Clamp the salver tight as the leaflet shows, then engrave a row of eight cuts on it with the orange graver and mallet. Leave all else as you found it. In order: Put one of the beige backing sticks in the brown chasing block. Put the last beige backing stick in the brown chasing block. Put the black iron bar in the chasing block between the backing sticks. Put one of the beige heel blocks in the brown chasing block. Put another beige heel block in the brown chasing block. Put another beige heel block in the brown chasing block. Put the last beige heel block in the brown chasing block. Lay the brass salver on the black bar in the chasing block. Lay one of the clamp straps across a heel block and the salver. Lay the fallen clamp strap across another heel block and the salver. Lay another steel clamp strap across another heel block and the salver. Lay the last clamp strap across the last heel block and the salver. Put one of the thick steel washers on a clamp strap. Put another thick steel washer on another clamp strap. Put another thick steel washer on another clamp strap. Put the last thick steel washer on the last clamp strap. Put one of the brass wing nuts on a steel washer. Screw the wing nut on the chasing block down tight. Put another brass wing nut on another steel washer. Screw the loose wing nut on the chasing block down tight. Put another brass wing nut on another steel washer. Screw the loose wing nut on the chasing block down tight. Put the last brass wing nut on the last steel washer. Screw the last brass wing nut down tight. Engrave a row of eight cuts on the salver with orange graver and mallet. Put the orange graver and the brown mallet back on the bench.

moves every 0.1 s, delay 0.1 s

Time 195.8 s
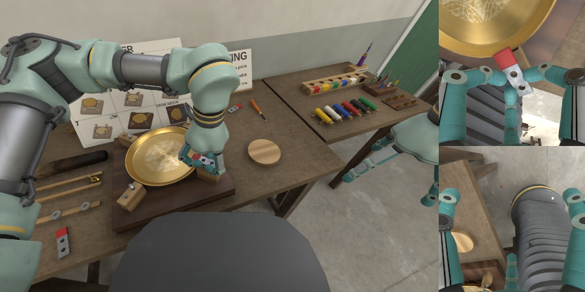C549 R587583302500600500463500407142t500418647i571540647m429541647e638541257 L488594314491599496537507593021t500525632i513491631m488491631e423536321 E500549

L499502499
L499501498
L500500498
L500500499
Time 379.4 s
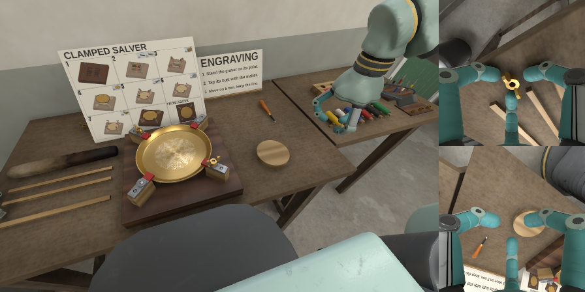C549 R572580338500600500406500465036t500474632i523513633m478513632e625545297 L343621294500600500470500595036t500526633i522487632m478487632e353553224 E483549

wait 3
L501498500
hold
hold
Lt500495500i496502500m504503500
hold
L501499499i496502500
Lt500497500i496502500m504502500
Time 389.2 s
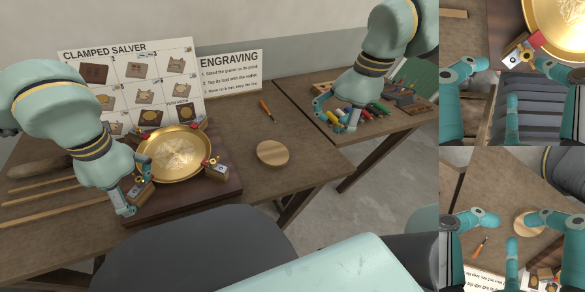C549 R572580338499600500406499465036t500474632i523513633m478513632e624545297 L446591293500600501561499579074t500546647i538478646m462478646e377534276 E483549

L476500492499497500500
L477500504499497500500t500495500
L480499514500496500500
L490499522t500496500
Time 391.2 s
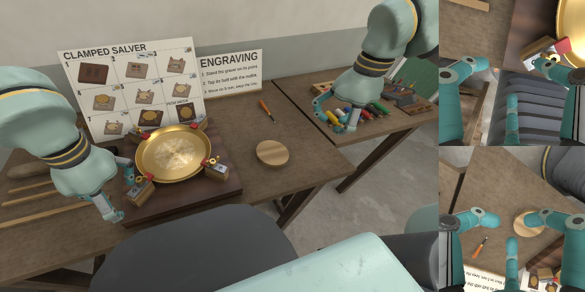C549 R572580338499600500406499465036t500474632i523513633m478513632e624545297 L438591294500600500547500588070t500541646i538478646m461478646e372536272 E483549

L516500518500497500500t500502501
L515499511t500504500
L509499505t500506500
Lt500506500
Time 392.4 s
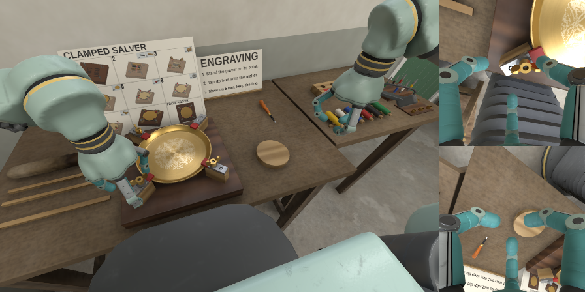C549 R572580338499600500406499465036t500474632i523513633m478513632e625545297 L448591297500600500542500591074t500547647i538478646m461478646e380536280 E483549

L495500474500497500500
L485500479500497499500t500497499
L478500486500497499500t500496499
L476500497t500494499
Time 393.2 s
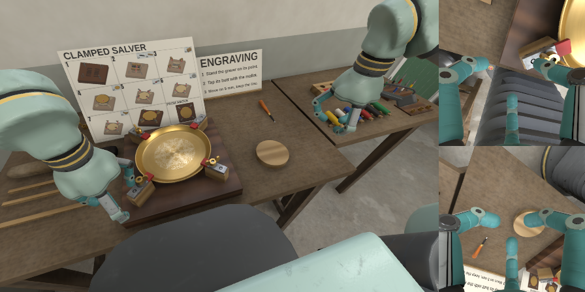C549 R572580338499600500406500465036t500474632i523513633m478513632e624545297 L440592293501600500537499593070t500540646i538478646m461478646e373537272 E483549

L515499520500497501500t500503501
L522499511500497501500t500505501
L526500501501497500500t500506501
L524500490501497500500t500506500
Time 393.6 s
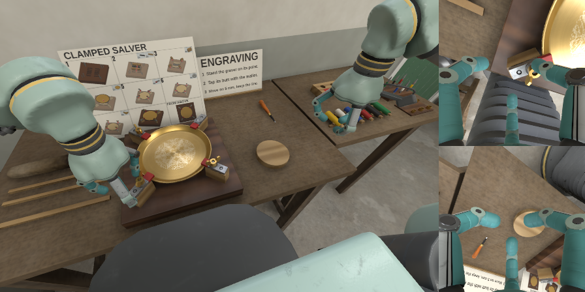C549 R572580338500600500406499465036t500474632i523513633m478513632e625545297 L444592299500600500533500594070t500541646i538478646m461478646e378537279 E483549

L519499480500497500500t500504500
L508499475500497500500
L498499473
L487500477500498500500t500498500
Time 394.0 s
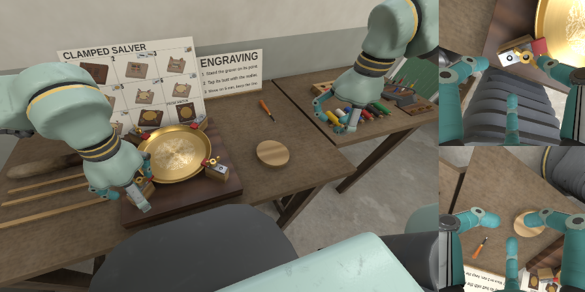C549 R572580338499600500406499465036t500474632i523513633m478513632e624545297 L450592293500600501530499595075t500548647i538478646m461478646e380538281 E483549

L480500483500497500500t500496500
L476500494t500495500
L476499504499497500500t500494500
L481499516500496500500t500496500
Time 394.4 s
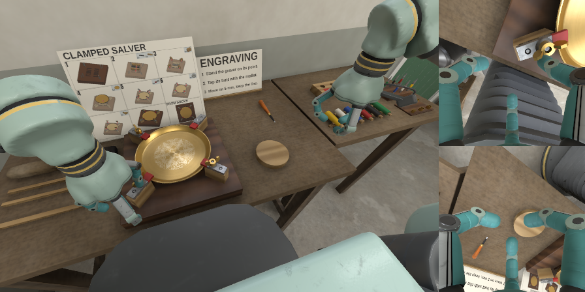C549 R572580338499600500406499465036t500474632i523513633m478513632e624545297 L444592289500600501528499596073t500546647i538478646m461478646e374538275 E483549

L489499522500496500500
L501500524500496500500
L512500522500497500500t500502500
L520499514500497500500t500504500
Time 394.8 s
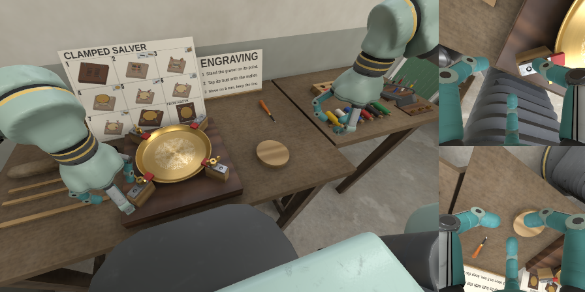C549 R572580338500600500406500465036t500474632i523513633m478513632e625545297 L442592296500600500524500597069t500539646i538478646m461478646e375538276 E483549

L524499507500497500500t500505500
L521499505t500505500
L515499507t500504500
L505498512
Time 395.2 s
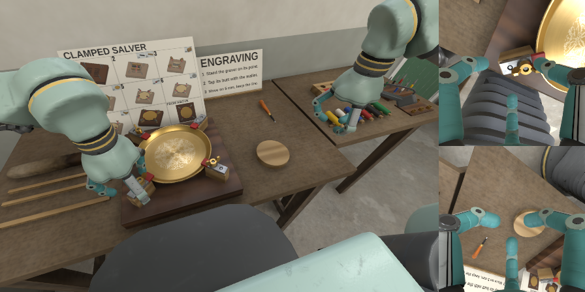C549 R572580338499600500406499465036t500474632i523513633m478513632e625545297 L448592299500600500521500598072t500544646i538478646m461478646e381538282 E483549

L498497516
L495497513t500499500
hold
hold
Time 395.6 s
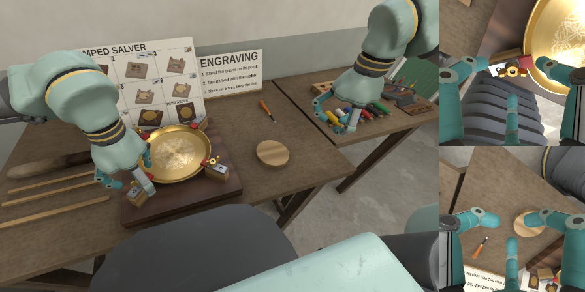C549 R572580338499600500406499465036t500474632i523513633m478513632e624545297 L449592304500600500521500598073t500545646i538478646m461478646e382537282 E483549

L499499499501500500500
hold
hold
L499502498500496500500t500493493i492505490m508504490
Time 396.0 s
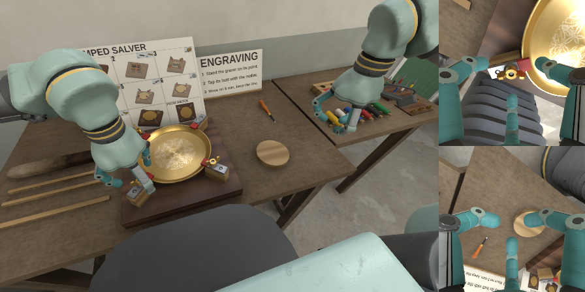C549 R572580338499600500406499465036t500474632i523513633m478513632e624545297 L448592304500600500521500598073t500544646i538478646m461478646e382537282 E483549

L499506498500493500500t500489489i489506486m511506486
L499511498500493500500t500488488i490506488m510505488
L499514498t500491494i501499501m499499501
L499512498t500497500i496503500m504502500
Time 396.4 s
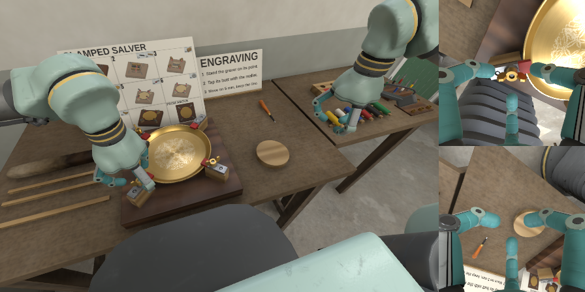C549 R572580338499600500406499465036t500474632i523513633m478513632e624545297 L448594304500600500515500599047t500532635i527484634m473484634e381540282 E483549

Lt500506504i498501498m502501498
Lt500503499i498501496m503501496
Lt500498496i499500498m501501498
Lt500494496i499501499m502501499
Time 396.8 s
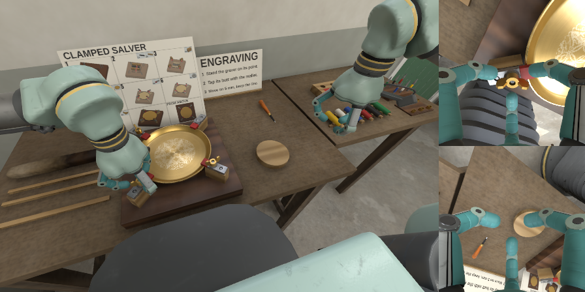C549 R572580338499600500406499465036t500474632i523513633m478513632e624545297 L448597304500600500514500599046t500534636i526485633m474485633e381541282 E483549

hold
Lt500500499i496502498m504502498
Lt500492496i487507494m512507494
L499499499t500499500i500500501m499500500
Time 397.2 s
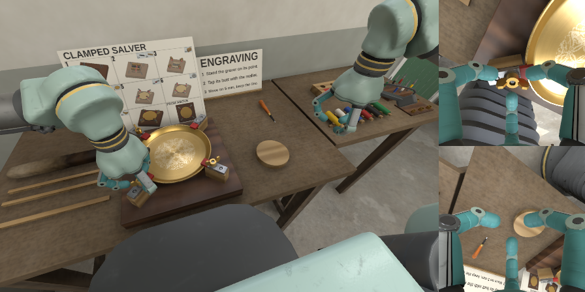C549 R572580338499600500406499465036t500474632i523513633m478513632e624545297 L448597304500600500514500599039t500529632i523486632m477487632e381541282 E483549

Li503498502m497498502
Li507496503
Li503498501
hold
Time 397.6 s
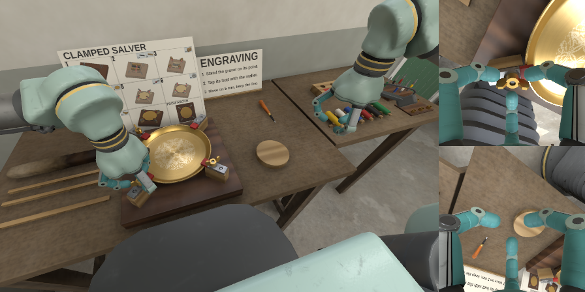C549 R572580338499600500406499465036t500474632i523513633m478513632e624545297 L448597304500600500514500599039t500528633i524486633m477486632e381541282 E483549

L499499498
hold
Lt500493500i496503500m504503500
hold
Li496503500m504503500
Lt500497500i495502500m504502500
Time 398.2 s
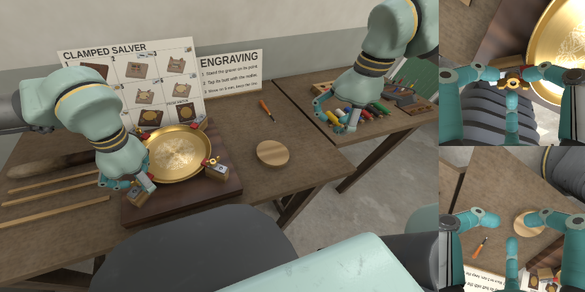C549 R572580338499600500406499465036t500474632i523513633m478513632e624545297 L448597304500600500514500599031t500522633i521488633m479488633e381541282 E483549

Lt500498500i495502500m504502500
Lt500498500i495502500m505502500
Lt500497500i495503500m504503500
Lt500496500i495503500m504503500
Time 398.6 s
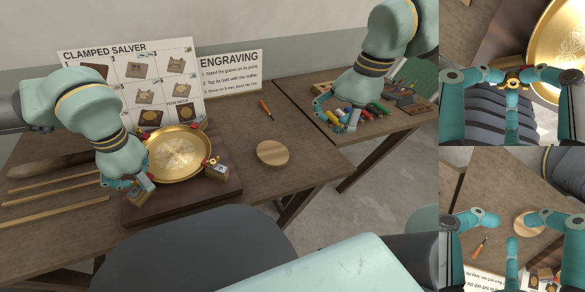C549 R572580338499600500406499465036t500474632i523513633m478513632e624545297 L448597304500600500514500599022t500519633i517490633m484491633e381541282 E483549

Lt500496500i495503500m504503500
L500499499t500501500i494503499m502501500
Li494503499m500500499
Li493503498
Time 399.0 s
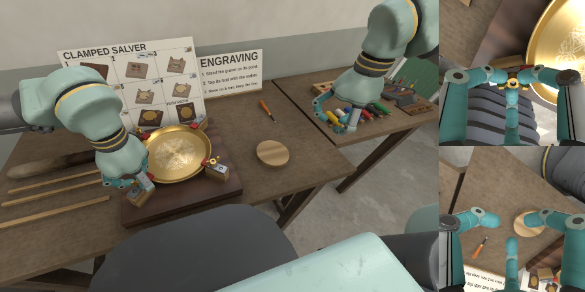C549 R572580338499600500406499465036t500474632i523513633m478513632e624545297 L448597304500600500514500599016t500518633i513494634m486492634e381541282 E483549

L500499499500511500500
L500499499500531500500t500499499i497500498m501501499
L500499499500549500500t500493496i489504492m510505494
L500499499501560500500t500486492i482509484m517510487
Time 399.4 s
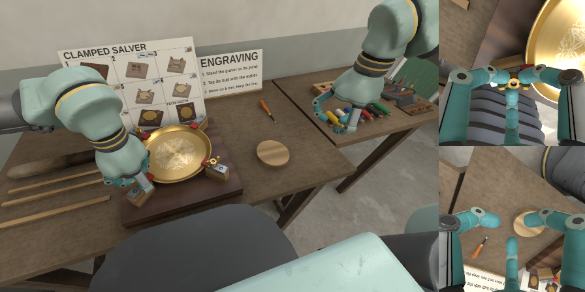C549 R572580338500600500406499465036t500474632i523513633m478513632e625545297 L448597304500600500532500595015t500518633i511494634m486492632e381539282 E483549

L501498498500564500500t500483488i477513478m521512481
L501498498500565500500
L501498497500566500500i478511479m522512481
L501498497500566500500
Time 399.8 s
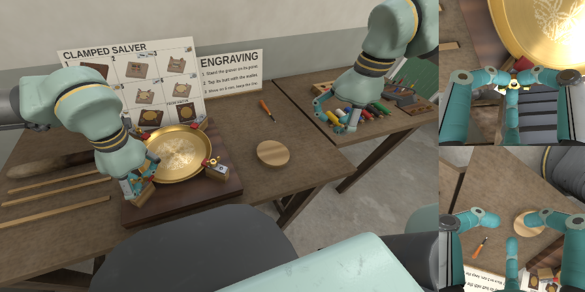C549 R573580337500600500406499465036t500474632i523513633m478513632e625545296 L448597304500600500586500551012t500516632i510495633m486493632e382534281 E483549

L501498496500566500500
L501498496500566500500
L500498495500567500500
L500498494500567500500
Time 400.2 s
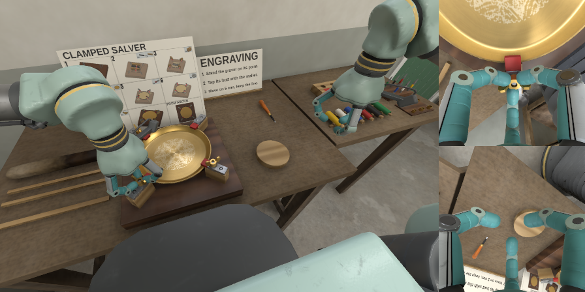C549 R572580337499600500406499465036t500474632i523513633m478513632e625545296 L448597304500600500598500480012t500516632i508494633m485494632e382530280 E483549

L499498493500567501500i482513481m525510481
L498498493500566501500
L497498493500563500500i484514482m526508481
L496498493500556500500
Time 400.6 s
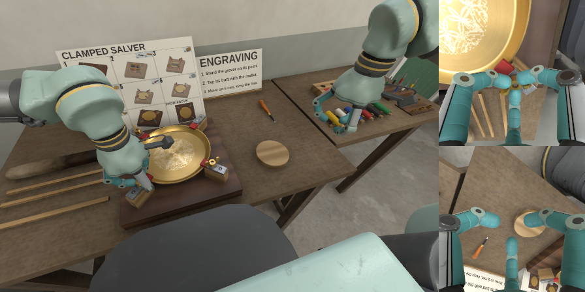C549 R572580337499600500406499465036t500474632i523513633m478513632e624545296 L448597304500600501559501419012t500516632i505494632m482496633e383526279 E483549

L495498493500547500500i483513480m526509480
L494498493500537500500
L493498494499526500500
L492498494499516500500
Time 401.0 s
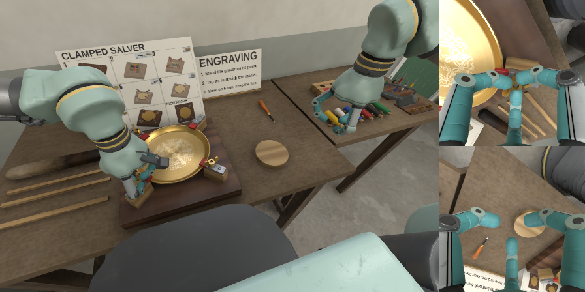C549 R572580337499600500406499465036t500474632i523513633m478513632e623545296 L449597304500600501513501401012t500515632i504494631m480496633e383524279 E483549

hold
hold
hold
hold
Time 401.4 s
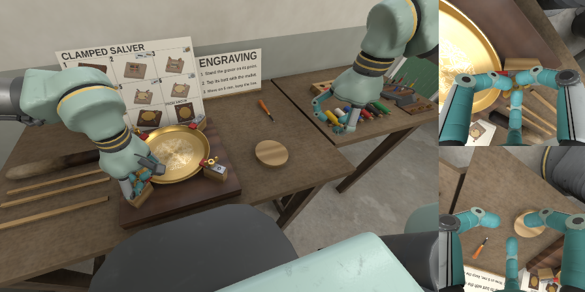C549 R571581337499600500406499465036t500474632i523513633m478513632e623545297 L449597304499600501506501400012t500515632i503494631m479496633e383523280 E483549

Lt500492495i492507492m516505492
Lt500499500i499500500m501500500
Lt500502500i501499500m499500500
L490499496t500504500i503499500m498499500
Lt500505499i504499499m498498499
Lt500510500i512495500m496494499
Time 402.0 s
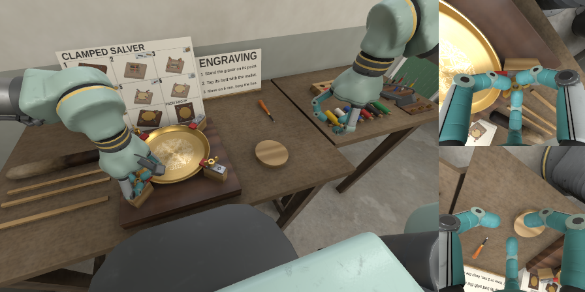C549 R571580337499600500406499465036t500474632i523513633m478513632e623545297 L449597304500600501505501400016t500515632i505492631m477496634e383523280 E483549

Lt500514500i516494501m494491499
Lt500515501m498493500
Lt500515501m502497500
Lt500513502i504499501m504499500
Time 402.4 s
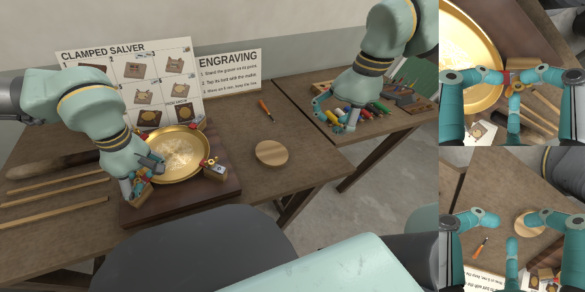C549 R571581337499600500406499465036t500474632i523513633m478513632e623545296 L449597304500600501505501400035t500523631i520487632m473487633e383523279 E483549

Lt500512503
Lm502500500
L496495498501497499500t500498501
L502489500500487499500t500492499
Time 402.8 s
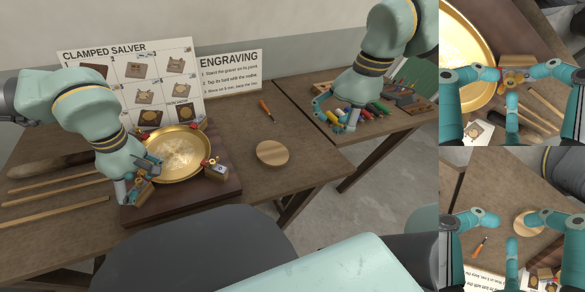C549 R572580338500600500406500465036t500474632i523513633m478513632e625545297 L447597303500600500504500400042t500536634i522487633m477487633e383523279 E483549

L502482500500476500500t500491499
L499478499500467500500
L489479498500459500500
L477483498500452499500
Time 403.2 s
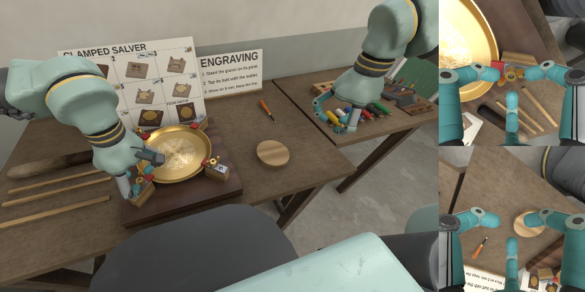C549 R572581338499600500406499465036t500474632i523513633m478513632e624545296 L447591303500600500531501405036t500526633i522487633m477487633e382521277 E483549

L467488498500446499500
L462491498500443500500
L460492498500442500500
L459492498500441500500
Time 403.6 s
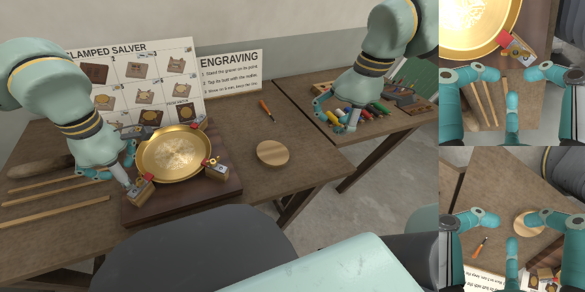C549 R572580338500600500406500465036t500474632i523513633m478513632e625545297 L437588303500600500580500440036t500526633i522487633m477487633e375522269 E483549

L459493497500441500500
L458493497500441500500
L458493497500441500500
L458493498500441500500
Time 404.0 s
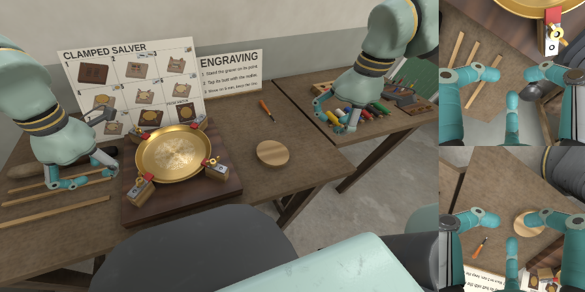C549 R572580338499600500406499465036t500474632i523513633m478513632e625545297 L424586303501600501600499503036t500526633i522487633m477487633e367525259 E483549

L459493497500441500500
L459493497500441500500
L459492498500441500500
L459492498500442500500
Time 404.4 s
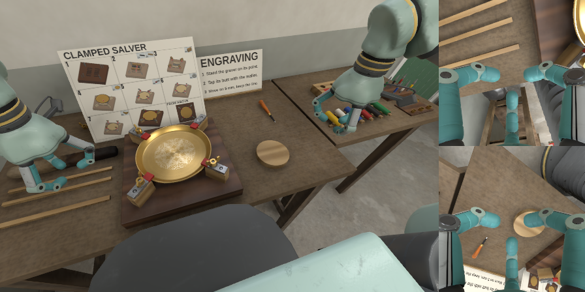C549 R572580338499600500406499465036t500474632i523513633m478513632e625545297 L410584303501600501576499565036t500526633i522487633m477487633e362528249 E483549

L458493498499442500500
L458493497499441500500
L461493498499444500500
L466494498500451501500
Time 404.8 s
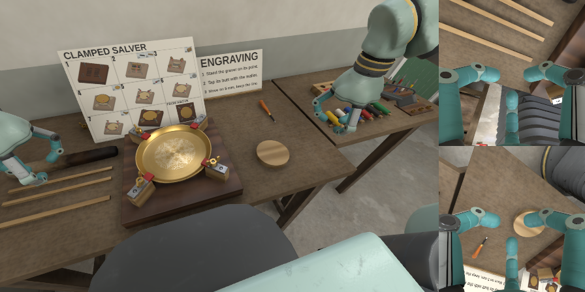C549 R572580338499600500406499465036t500474632i523513633m478513632e625545297 L397581302501600500518500598036t500526633i522487633m477487633e358530242 E483549

L475495498500464501500
L485497498500479501500
hold
L498499499500497500500
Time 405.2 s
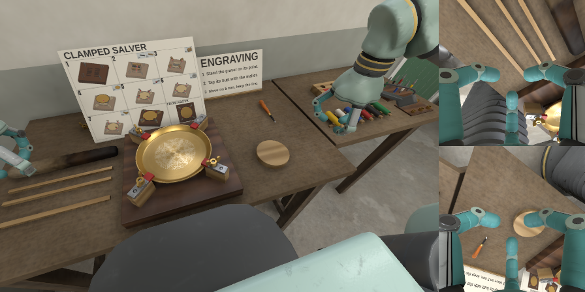C549 R572580338500600500406500465036t500474632i523513633m478513632e625545297 L389580302500600500479500598036t500526633i522487633m477487633e358531239 E483549

L500499499
hold
B500500499
B500502492
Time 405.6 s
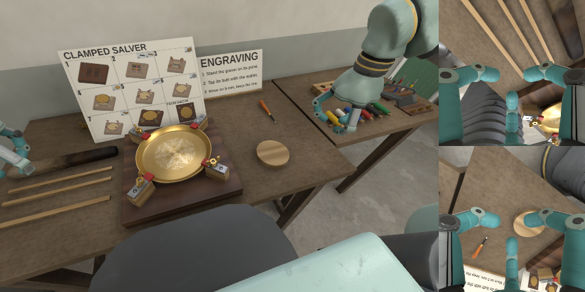C549 R572580338500600500406500465036t500474632i523513633m478513632e625545297 L388580302500600500477500597036t500526633i522487633m477487633e357531239 E483549

B499505480
B498509466
B498513454
B497516443
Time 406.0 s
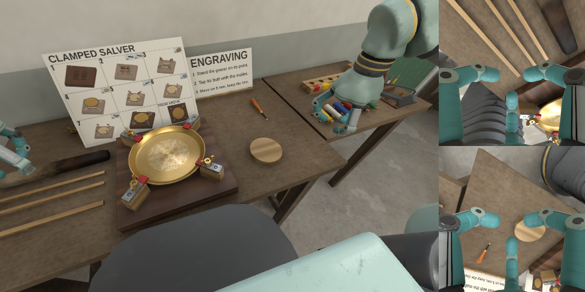C549 R572580338499600500406499465036t500474632i523513633m478513632e624545297 L388580302500600500478500597036t500526633i522487633m477487633e357531239 E483549

B497518435
B497520429
B497521425
B497520425
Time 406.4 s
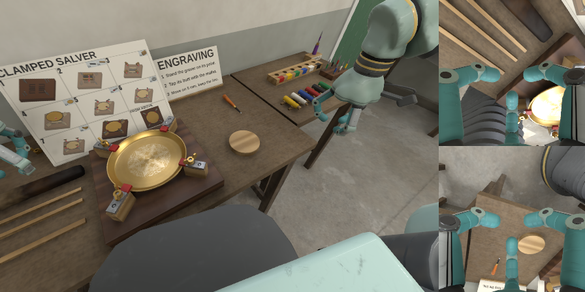C549 R572580338499600500406499465036t500474632i523513633m478513632e625545297 L388580302500600500478500597036t500526633i522487633m477487633e357531239 E483549

B497519429
B498518435
B498516443
B498513454
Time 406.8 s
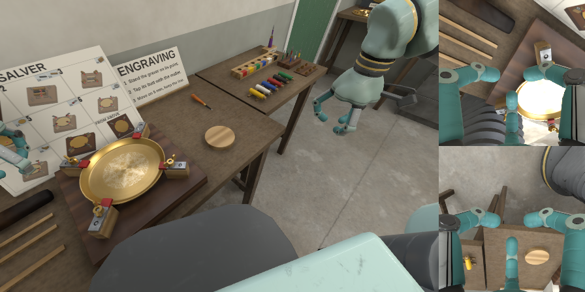C549 R572580338499600500406499465036t500474632i523513633m478513632e625545297 L388580302500600500478500597036t500526633i522487633m477487633e358531239 E483549

B498509466
B499505480
hold
hold
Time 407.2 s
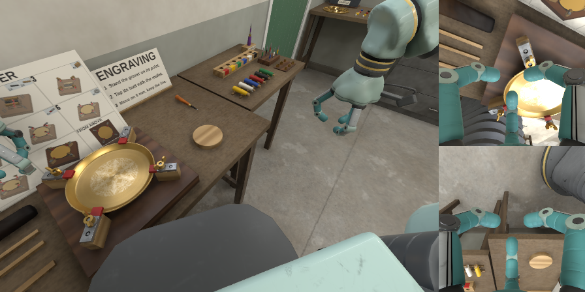C549 R572580338499600500406500465036t500474632i523513633m478513632e625545297 L388580302500600500478500597036t500526633i522487633m477487633e358531239 E483549

hold
hold
hold
E506500
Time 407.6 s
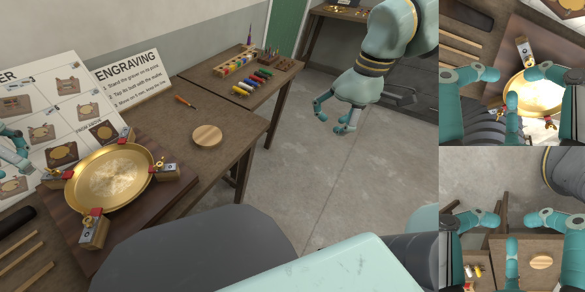C549 R572580338500600500406499465036t500474632i523513633m478513632e625545297 L388580302500600500478500597036t500526633i522487633m477487633e357531239 E483549

E527500
E558500
E588500
E604500
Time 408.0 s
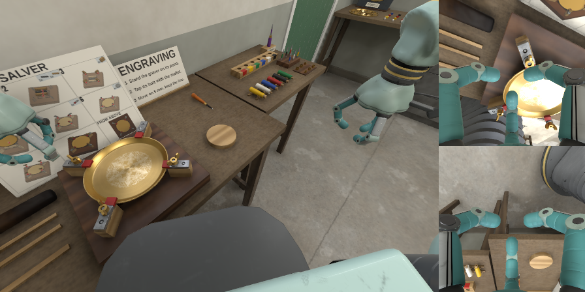C549 R592580321499600500401499483036t500474632i523513633m478513632e635545271 L405580321500600500497500600036t500526633i522487633m477487633e362531266 E494549

E601500
E577500
hold
hold
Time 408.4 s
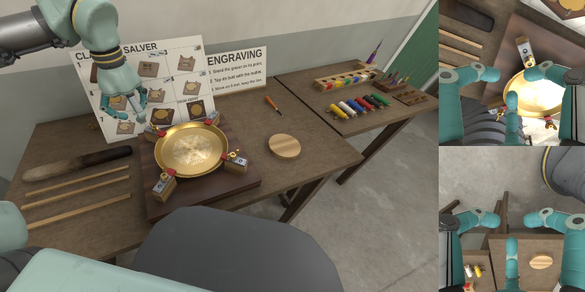C549 R619580281500600500402500519036t500474632i523513633m478513632e642545219 L444580348500600500533500595036t500526633i522487633m477487633e384531311 E515549

hold
hold
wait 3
L486500502
L470501505500500499500
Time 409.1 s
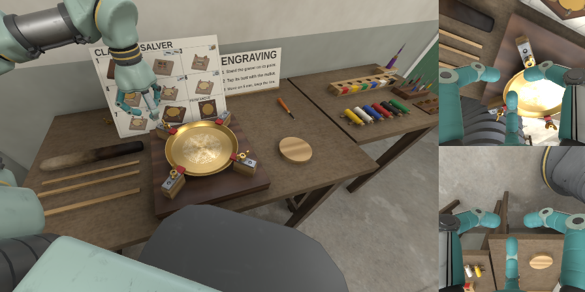C549 R620580278500600500402500522036t500474632i523513633m478513632e641545216 L446580349500600500535500594036t500526633i522487633m477487633e386531313 E516549

L449502510501500498500
L433503513501500497500
L423504515501500497500
L420505515501500497500
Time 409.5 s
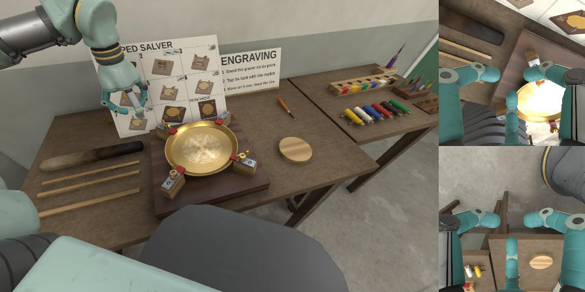C549 R620580278499600500402499522036t500474632i523513633m478513632e641545216 L430581353503600501535498594036t500526633i522487633m477487633e376535304 E516549

L419505515
L420505516501500498500
L421504518501500498500
L425505523501501498500
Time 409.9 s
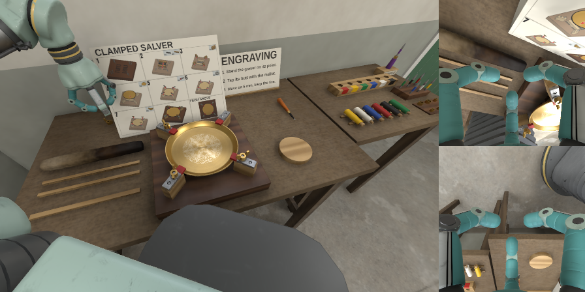C549 R620580279500600500402500522036t500474632i523513633m478513632e641545216 L404583359506600501535497594036t500526633i522487633m477487633e369539295 E516549

L440512536502501498500
L458521549502501498500
L474537553502500498500
L485549549502500498500
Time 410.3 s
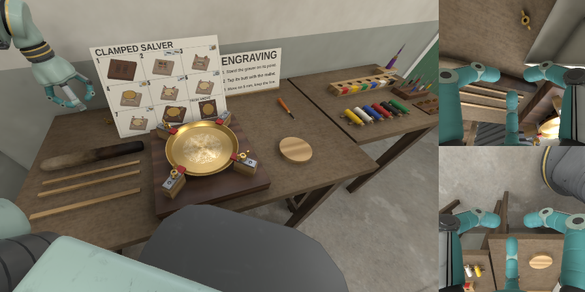C549 R620580279500600500402500522036t500474632i523513633m478513632e642545216 L385588371510599502535494593036t500526633i522487633m477487633e374540302 E516549

L491551536
L495543523
L498526511
L500512504
